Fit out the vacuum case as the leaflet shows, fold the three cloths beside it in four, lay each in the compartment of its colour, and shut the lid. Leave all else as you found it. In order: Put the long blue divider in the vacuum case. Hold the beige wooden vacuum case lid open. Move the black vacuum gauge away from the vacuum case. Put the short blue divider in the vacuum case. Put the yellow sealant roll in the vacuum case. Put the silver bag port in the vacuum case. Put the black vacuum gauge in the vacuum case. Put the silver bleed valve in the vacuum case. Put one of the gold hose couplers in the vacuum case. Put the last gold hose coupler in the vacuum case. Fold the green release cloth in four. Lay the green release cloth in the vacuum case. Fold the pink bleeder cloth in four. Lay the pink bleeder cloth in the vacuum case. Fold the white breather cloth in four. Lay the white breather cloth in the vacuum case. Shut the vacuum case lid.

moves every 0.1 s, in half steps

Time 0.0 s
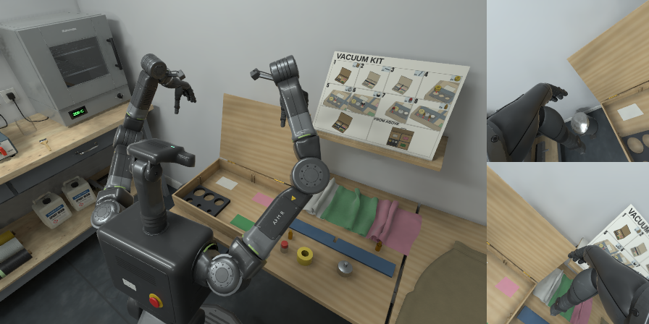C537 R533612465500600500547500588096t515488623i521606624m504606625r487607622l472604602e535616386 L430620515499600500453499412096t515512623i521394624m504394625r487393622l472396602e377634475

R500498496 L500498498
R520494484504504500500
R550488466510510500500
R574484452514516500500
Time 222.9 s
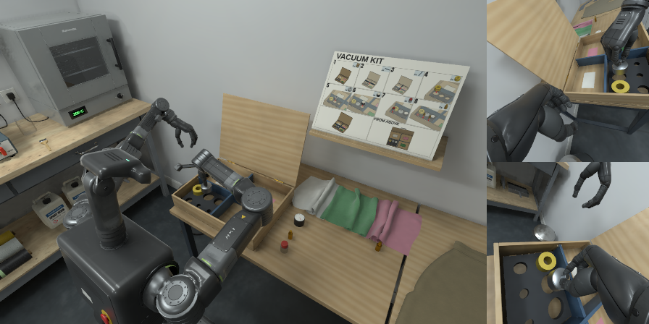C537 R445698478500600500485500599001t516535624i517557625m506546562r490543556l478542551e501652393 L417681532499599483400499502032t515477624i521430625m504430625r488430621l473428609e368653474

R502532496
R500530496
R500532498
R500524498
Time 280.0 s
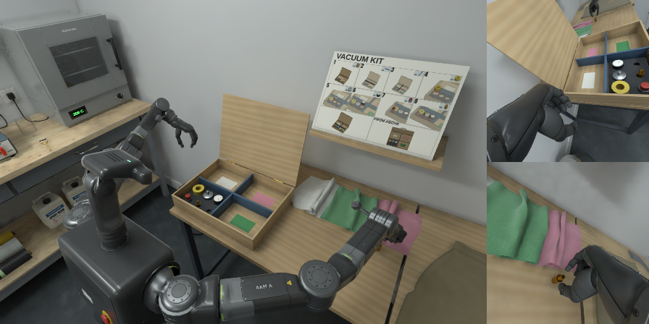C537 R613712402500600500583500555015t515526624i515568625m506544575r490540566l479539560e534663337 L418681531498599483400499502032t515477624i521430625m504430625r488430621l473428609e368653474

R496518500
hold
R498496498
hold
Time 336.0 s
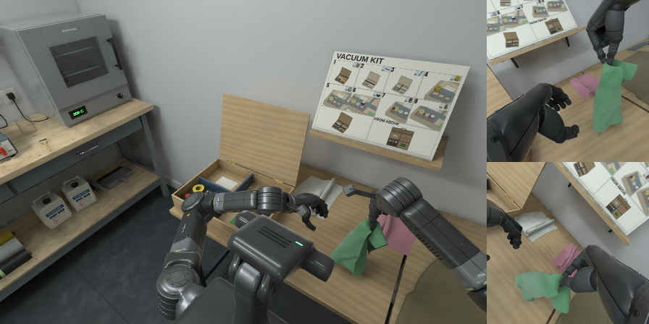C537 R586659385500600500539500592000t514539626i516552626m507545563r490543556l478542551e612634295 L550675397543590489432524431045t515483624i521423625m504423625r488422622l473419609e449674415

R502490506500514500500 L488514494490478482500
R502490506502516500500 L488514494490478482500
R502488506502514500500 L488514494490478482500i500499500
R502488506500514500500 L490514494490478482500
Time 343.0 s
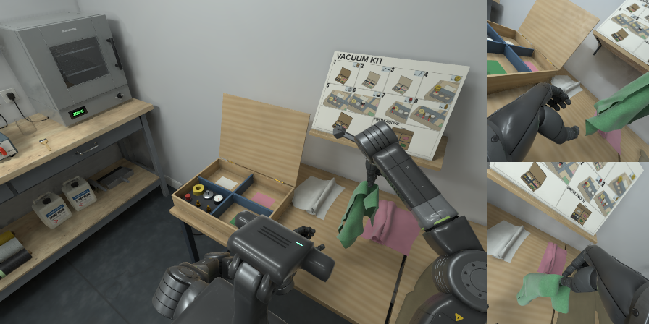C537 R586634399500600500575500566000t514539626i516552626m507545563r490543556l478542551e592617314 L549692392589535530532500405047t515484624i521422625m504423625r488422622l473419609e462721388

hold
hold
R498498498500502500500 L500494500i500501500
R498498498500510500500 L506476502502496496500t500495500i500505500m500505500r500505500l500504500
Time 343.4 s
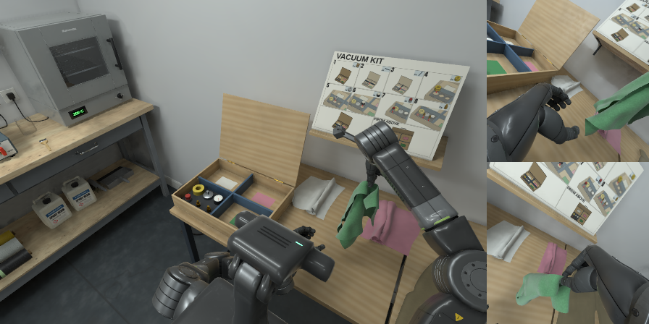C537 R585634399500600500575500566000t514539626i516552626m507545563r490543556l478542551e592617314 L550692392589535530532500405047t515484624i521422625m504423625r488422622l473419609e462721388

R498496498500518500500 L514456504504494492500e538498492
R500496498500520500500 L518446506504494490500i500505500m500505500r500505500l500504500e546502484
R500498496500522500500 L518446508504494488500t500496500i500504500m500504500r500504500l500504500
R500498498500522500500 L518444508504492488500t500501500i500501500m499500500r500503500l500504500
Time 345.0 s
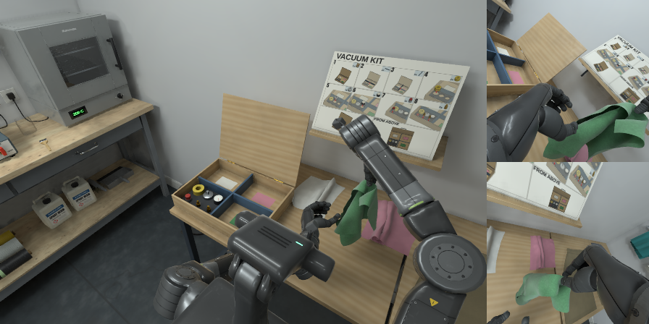C537 R586634399500600499595500532000t514539626i516552626m507545563r490543556l478542551e582612319 L560664397589515543543500410031t515476624i521430625m504430625r488429622l472427609e485712387

hold
hold
hold
hold
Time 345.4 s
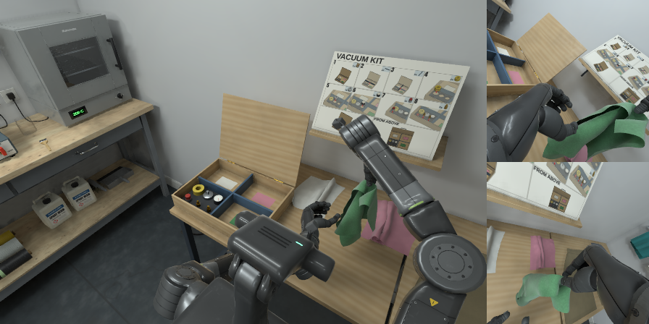C537 R586634399500600499595500532000t514539626i516552626m507545563r490543556l478542551e582612319 L560663397589515543543500410031t515476624i521430625m504430625r488429622l472427609e485712387

hold
hold
hold
hold
hold
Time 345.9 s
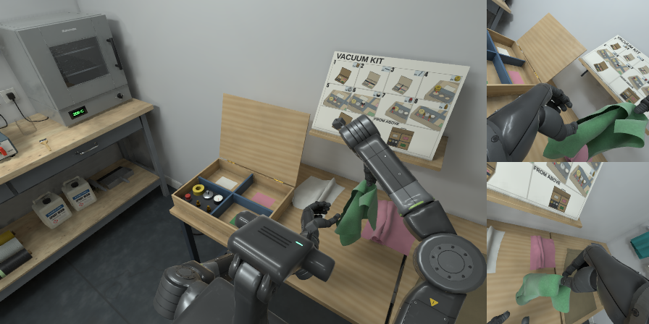C537 R586634399500600499595500532000t514539626i516552626m507545563r490543556l478542551e582612319 L560663397589515543543500410031t515476624i521430625m504430625r488429622l472427609e485712387

L500494498i500501500
L508480500t500495500i500505500m500504500r500505500l500505500
L518464502
L522454502m500504500l500505500
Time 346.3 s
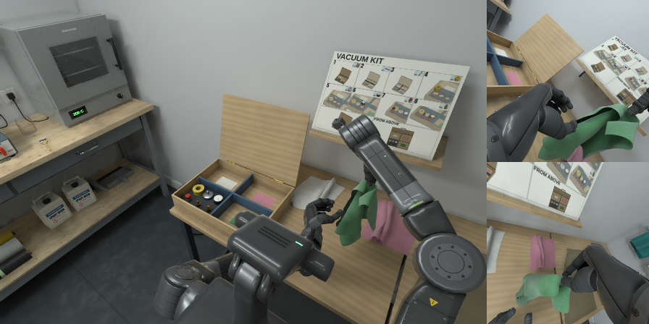C537 R586634399500600499595500532000t514539626i516552626m507545563r490543556l478542551e582612319 L562659398589515543543500410023t515472624i521435626m504434625r488434622l472431609e488710387

L522454502t500496499i500503499m500501500r500502500
L522452500t500499500i500501500m500501500e532462506
L522454502t500496499i500503499e526454514
L520470504t501491498i500505499m500502499e516466512
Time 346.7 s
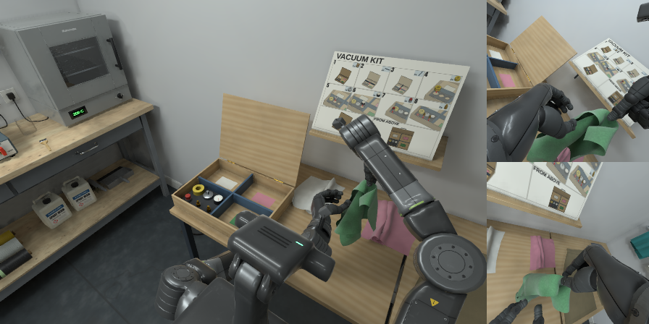C537 R586633399500600499595500532000t514539626i516552626m507545563r490543556l478542551e582612318 L567650398589515543544500410018t515469624i521437625m504435625r488435622l472433609e495702388

L520488508t500501500i500499500m500501500e508484506
L520498510e504490506
L520498510e502488508
L520498510e502490506
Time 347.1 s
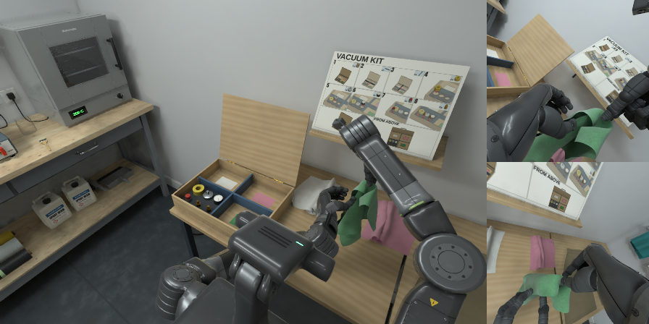C537 R586634399500600499595500532000t514539626i516552626m507545563r490543556l478542551e582612319 L572650401589515543544500410020t515470624i521436625m504436625r488435622l472433609e496699390

L518496508e504492502
L510496504
hold
hold
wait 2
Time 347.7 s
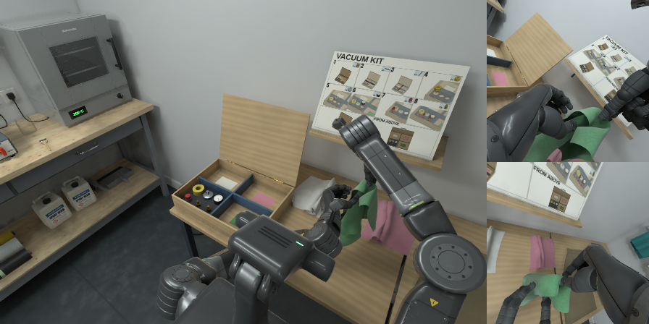C537 R586634399500600499595500532000t514539626i516552626m507545563r490543556l478542551e582612319 L574649402589515543543500410020t515471624i521436625m504436625r488435622l472433609e497697390

hold
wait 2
L496510500t500497500i500504500m500504500r500504500l500504500
L494520502t500496500i500502500m500501500
L492526504t500500501i500501500m500501500r500502500l500502500
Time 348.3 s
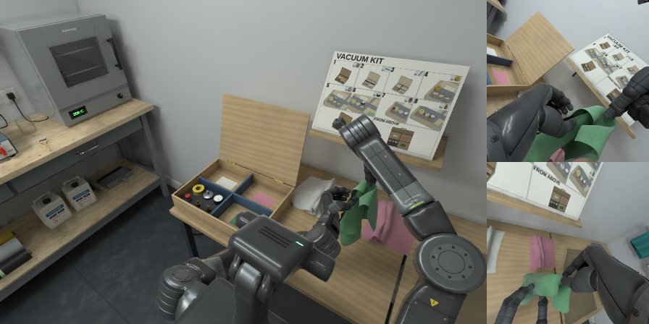C537 R586634399500600499595500532000t514539626i516552626m507545563r490543556l478542551e582612319 L573652402589515543543500410015t515468624i521438625m504438625r488438622l472436609e496699390

L492526506t500499500i500501500m500501500r500504500l500503500
L494526506t501491497i500505498m500503499r500505500l500505500
L494524504t500498499i500501500m501500500r500502500l500502500
L494524504t501491498i500503499m500501500r500502500l501502500e480514504
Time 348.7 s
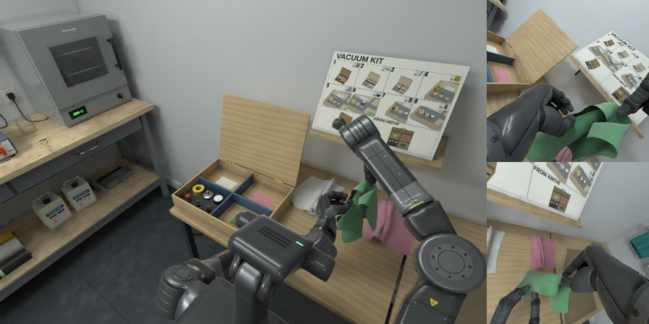C537 R586634399500600499595500532000t514539626i516552626m507545563r490543556l478542551e582612319 L572658404589515543543500410009t516464623i521440624m504439625r488442622l472440609e492704390

L494524504t501488496i499505498m500503499e478512504
L492526506t502483494i499508497m500504498e478516502
L492526504t501489495m500504498r500501500l500501500e480518500
L492526504t500494498i500504499m500502500r500501500l500501500
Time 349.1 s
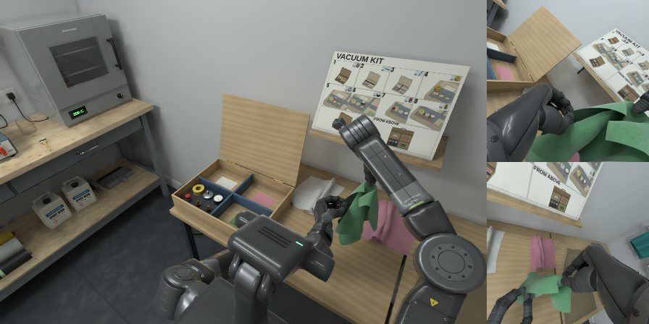C537 R586634399500600499595500532000t514539626i516552626m507545563r490543556l478542551e582612319 L571664405589515543543500410000t516456621i520443623m504442623r488443622l473441609e488707390

L492524504t500496499m500500501
L490524506t500497500i500503500l500501500
L490524506t500499500i500502500r500501500l500502500
L492524504t499501501i500500501r500502500
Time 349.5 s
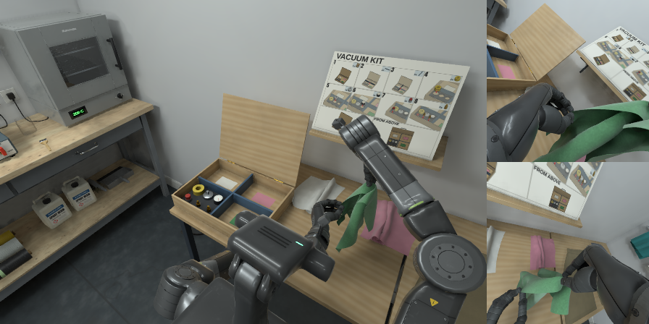C537 R586634399500600499595500532000t514539626i516552626m507545563r490543556l478542551e582612319 L570669406589515543543500410000t516457622i521443624m504442624r488444622l473442610e484710390

L492526504t499503501l500502500
L492526504t499503501e478512502
L492522504t499509502i500496501m500498501r500494500l500494500e480508504
L498496498l500495500
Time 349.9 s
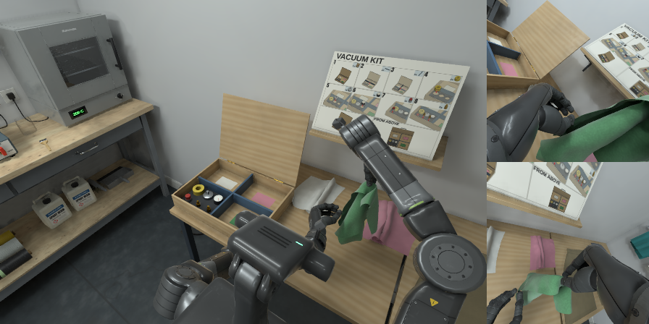C537 R586634399500600499595500532000t514539626i516552626m507545563r490543556l478542551e582612319 L568675407589515543544500410006t515462623i521442625m504441625r488442622l472441610e479713390

Ll500494500
L502488496
hold
hold
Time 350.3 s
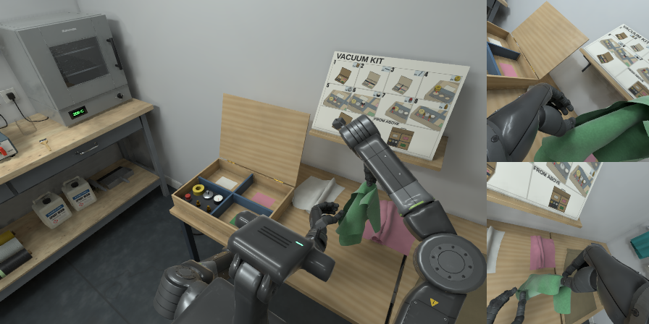C537 R586633399500600499595500532000t514539626i516552626m507545563r490543556l478542551e582612319 L569673407589515543544500410012t515466624i521440625m504440625r488439622l472437610e480712390

Lt500501500
hold
hold
hold
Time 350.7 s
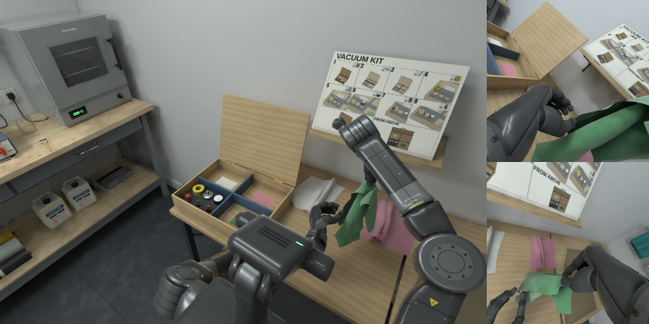C537 R586634399500600499595500532000t514539626i516552626m507545563r490543556l478542551e582612319 L569673407589515543543500410012t515467624i521440625m504440625r488439622l472437610e480712390

hold
hold
hold
hold
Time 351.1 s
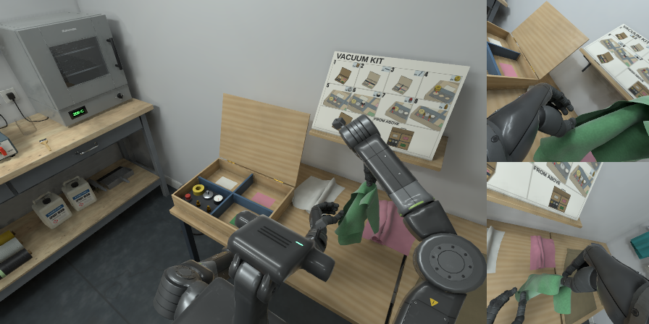C537 R586634399500600499595500532000t514539626i516552626m507545563r490543556l478542551e582612319 L569673407589515543543500410012t515467624i521440625m504440625r488439622l472437610e480712390

hold
hold
hold
hold
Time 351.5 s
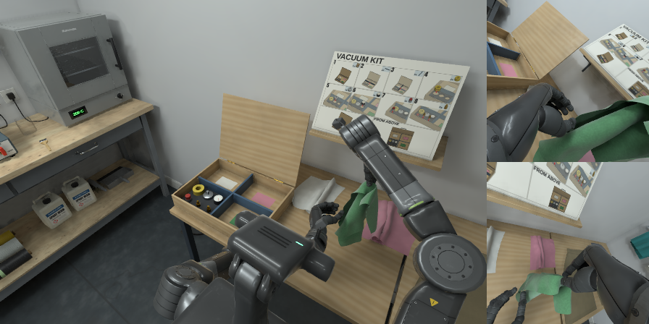C537 R586634399500600499595500532000t514539626i516552626m507545563r490543556l478542551e582612319 L569673407589515543543500410012t515467624i521440625m504440625r488439622l472437610e480712390

hold
hold
hold
hold
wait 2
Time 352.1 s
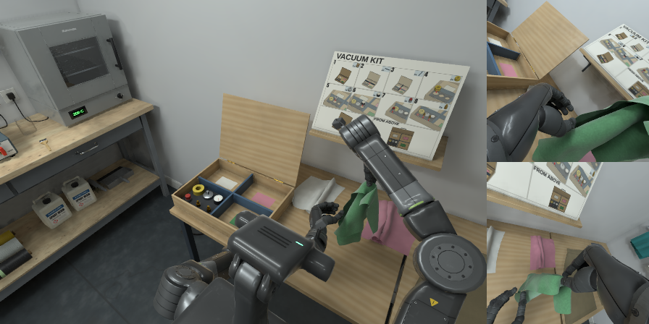C537 R586634399500600499595500532000t514539626i516552626m507545563r490543556l478542551e582612319 L569673407589515543543500410012t515467624i521440625m504440625r488439622l472437610e480712390

hold
hold
hold
hold
hold
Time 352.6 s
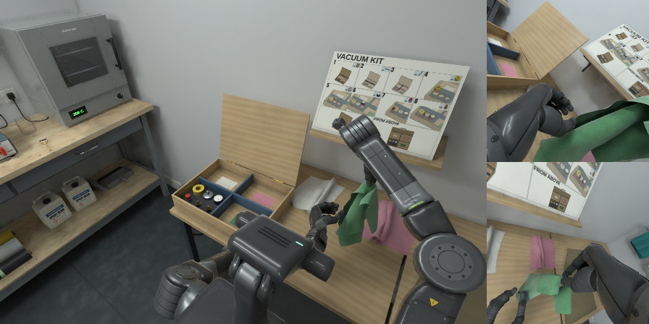C537 R586634399500600499595500532000t514539626i516552626m507545563r490543556l478542551e582612319 L569673407589515543543500410012t515467624i521440625m504440625r488439622l472437610e480712390

L498498496t500502500i500498500m500497500r500498500l500498500
L500500494t500504500i500496500m500496500r500496500l500497500
L500502492t500503500
L500502492
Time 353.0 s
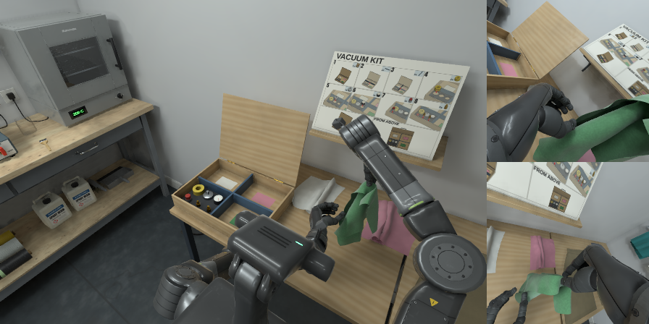C537 R586634399500600499595500532000t514539626i516552626m507545563r490543556l478542551e582612319 L569673406589515543544500410019t515470624i521436625m504437625r488436622l472434610e481713389

L500500492
L500502494
L502504496
L504508500
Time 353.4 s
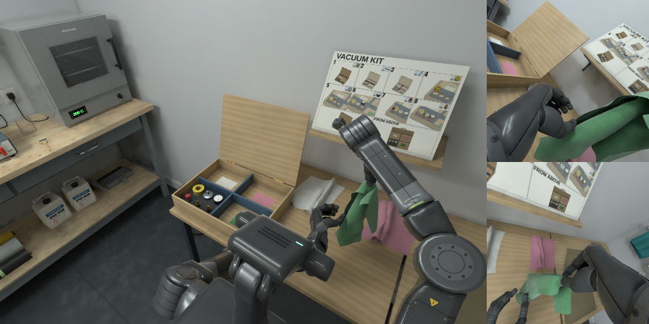C537 R586634399500600499595500532000t514539626i516552626m507545563r490543556l478542551e582612319 L569674405589515543544500410020t515470624i521436625m504436625r488435622l472434610e481713389

L506508502
L506510502
L504510502
L504510502
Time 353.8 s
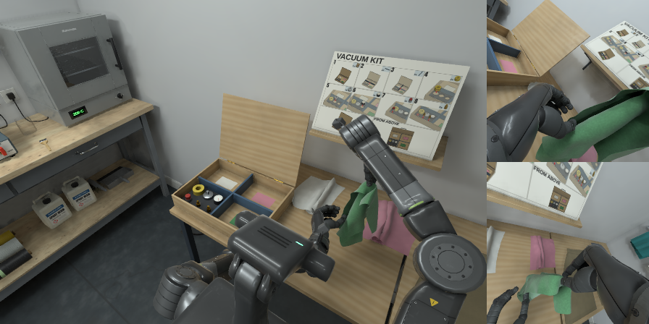C537 R586634399500600499595500532000t514539626i516552626m507545563r490543556l478542551e582612319 L571677406589515543543500410020t515470624i521436625m504436625r488435622l472434610e480714388

L504510502
L506508500
hold
L500500498
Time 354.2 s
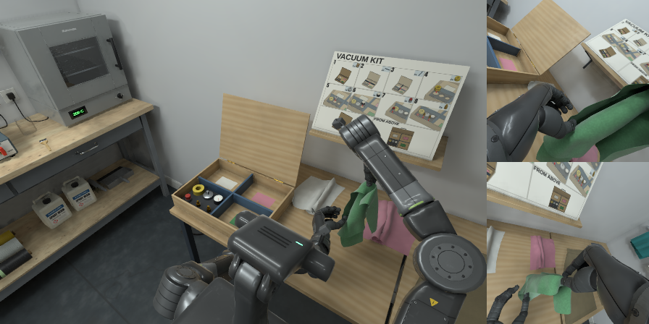C537 R586634399500600499595500532000t514539626i516552626m507545563r490543556l478542551e582612319 L572679406589515543543500410020t515470624i521436625m504436625r488435622l472434610e480715388

hold
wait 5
L502502500
L506504502
L508506502
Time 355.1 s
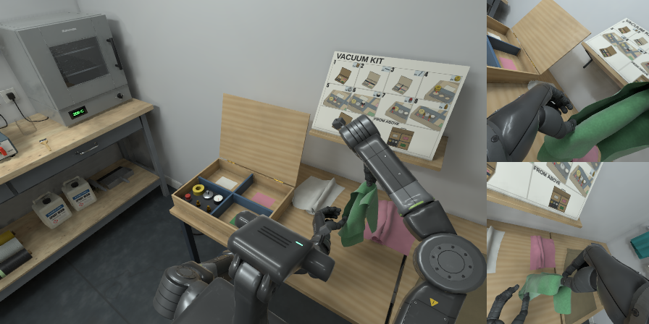C537 R586634399500600499595500532000t514539626i516552626m507545563r490543556l478542551e582612319 L572680407589515543544500410020t515470624i521436625m504436625r488435622l472434610e480715387

L508504502
L508506502
L506506502
L504502500
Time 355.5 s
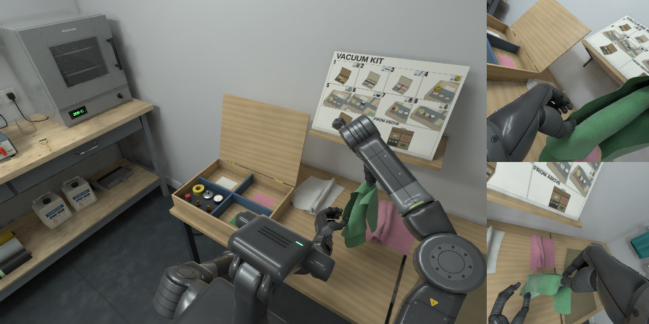C537 R586634399500600499595500532000t514539626i516552626m507545563r490543556l478542551e582612319 L574681408589515543543500410020t515470624i521436625m504436625r488435622l472434610e481715387

hold
hold
hold
Lt500496500i500505500m500505500r500505500l500506500
hold
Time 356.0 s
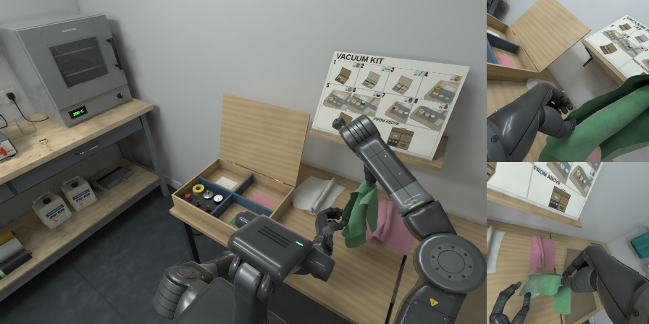C537 R586634399500600499595500532000t514539626i516552626m507545563r490543556l478542551e582612319 L575681408589515543543500410016t515469624i521438626m504438625r488437622l472437610e481715387

Lt500496500i500505500m500505500r500506500l500506500
Lt500496500i500506500m500505500r500506500l500506500
Li500505500m500505500r500506500l500506500
Lt500496500i500506500m500505500r500506500l500506500
